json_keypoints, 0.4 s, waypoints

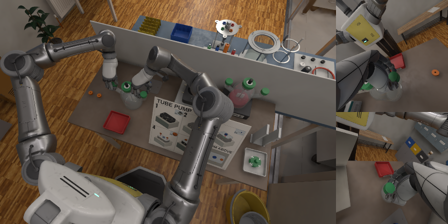R 563 86 153, -1 0 -100, -67 74 1, 27, tips 15 28 134, 26 73 135, 7 70 135, -11 47 60. L 560 259 155, -1 0 -100, 95 32 -1, 27, tips 15 -27 134, 26 -71 136, 6 -71 135, -11 -46 60. Base. Camera 185 -205 931, 38 16 -91, 35 -94 -2
{"right": {"points": [564.5, 86.2, 273.3, 578.6, 68.4, 153.1, 547.1, 102.9, 153.4], "thumb": [14.9, 28.2, 133.8], "index": [26.2, 72.5, 135.4], "middle": [7.2, 69.7, 135.4], "ring": [-10.7, 47.0, 60.1]}, "left": {"points": [561.1, 259.1, 275.1, 582.9, 266.0, 155.0, 538.0, 251.0, 155.3], "thumb": [14.8, -27.4, 134.0], "index": [26.5, -70.7, 135.8], "middle": [6.4, -71.0, 135.1], "ring": [-10.7, -46.2, 60.1]}, "base": [0.0, 0.0, 0.000]}

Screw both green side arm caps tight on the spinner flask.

{"right": {"points": [564.6, 85.9, 272.6, 579.5, 66.6, 152.4, 545.9, 103.8, 152.7], "thumb": [14.6, 25.9, 133.6], "index": [25.8, 74.7, 135.6], "middle": [7.1, 71.5, 135.5], "ring": [-10.6, 46.4, 60.2]}, "left": {"points": [561.4, 259.5, 275.1, 584.5, 266.7, 154.9, 536.5, 250.7, 155.3], "thumb": [14.5, -25.2, 133.8], "index": [26.6, -72.9, 136.0], "middle": [6.4, -73.0, 135.3], "ring": [-10.6, -45.5, 60.6]}}
